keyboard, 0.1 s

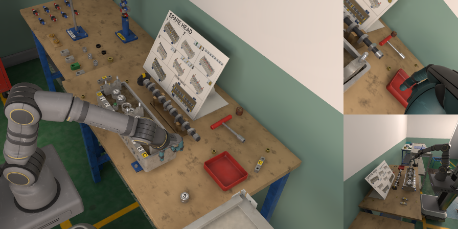R 16 941 741, 0 100 1, 84 0 55, 43, tips 13 1 105, 13 77 106, 6 37 62. Base. Camera 1101, 1 72 70, 100 -2 0

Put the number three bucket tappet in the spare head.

> d8 f14 s14 x1
